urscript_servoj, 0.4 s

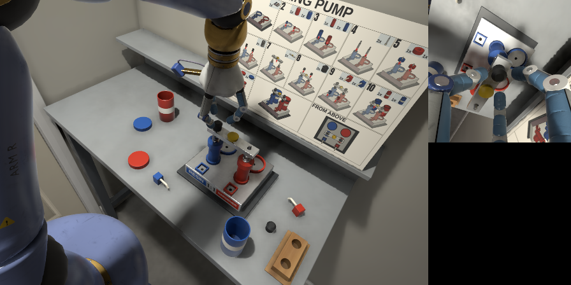R joints -1 13 -5 100 1 64 2, 500 -25 207, 6 0 -100, 99 -11 6, 37, tips 0 -26 146, 23 13 147, -23 14 146. Torso joints 530. Base. Camera 105 -231 589, 61 32 -73, 54 -84 8
servoj([-0.0093, 0.2305, -0.0801, 1.7378, 0.0232, 1.1117, 0.0281])
rq_move(189)
set_thumb([0.000, -0.026, 0.146])
set_index([0.023, 0.013, 0.147])
set_middle([-0.023, 0.014, 0.146])
set_torso([0.530])
set_base([0.000, 0.000, 0.0000])

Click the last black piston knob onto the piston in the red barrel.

servoj([0.0654, 0.1942, -0.1168, 1.6922, 0.0322, 1.2073, -0.0845])
set_thumb([0.000, -0.027, 0.146])
